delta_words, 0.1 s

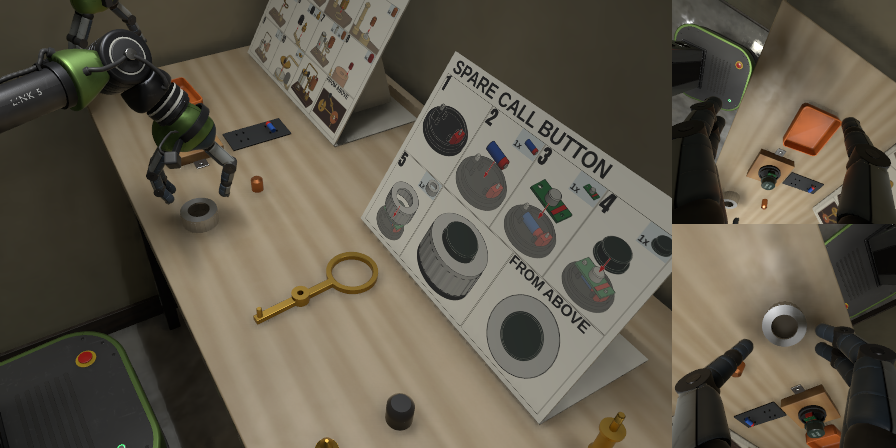R -220 621 744, 0 100 0, -100 0 -6, 69, tips 0 -43 145, 12 42 146, -12 42 146. L -437 565 1092, 0 100 0, 61 0 79, 126, tips 0 75 145, 12 -74 147, -12 -74 147. Base. Camera 683, 0 68 73, 100 0 0

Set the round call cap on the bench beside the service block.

R left 8 up 24 away 33 ccw 4 close 6t500503500i500497500m500497500 L right 0 B500500500
